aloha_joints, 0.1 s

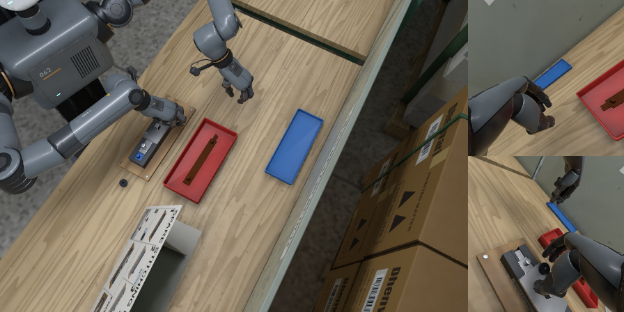R joints 93 39 -73 112 -112 67 -122, 406 133 65, 1 0 -100, 76 65 0, 50, tips 17 13 123, 27 80 124, 6 80 124, -13 41 66. L joints 53 105 -41 114 -99 68 -130, 519 330 126, 0 0 -100, -95 -31 0, 17, tips 17 -30 124, 25 -63 124, 6 -64 125, -13 -40 67. Torso joints 484. Base. Camera 932 -127 1140, -25 28 -93, 69 72 3
[0.921, 1.828, -0.716, 1.985, -1.726, 1.193, -2.266, 0.18, 0.017, -0.030, 0.124, 0.025, -0.063, 0.124, 0.006, -0.064, 0.125, -0.013, -0.040, 0.067, 1.620, 0.680, -1.268, 1.947, -1.952, 1.167, -2.134, 0.52, 0.017, 0.013, 0.123, 0.027, 0.080, 0.124, 0.006, 0.080, 0.124, -0.013, 0.041, 0.066, 0.484, 0.000, 0.000, 0.000]

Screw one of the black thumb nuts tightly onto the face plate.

[0.921, 1.828, -0.716, 1.985, -1.726, 1.193, -2.266, 0.18, 0.017, -0.030, 0.124, 0.025, -0.064, 0.125, 0.006, -0.063, 0.125, -0.013, -0.040, 0.067, 1.620, 0.680, -1.268, 1.947, -1.952, 1.167, -2.134, 0.44, 0.017, 0.018, 0.123, 0.027, 0.075, 0.124, 0.006, 0.076, 0.124, -0.013, 0.041, 0.066, 0.484, 0.000, 0.000, -0.001]
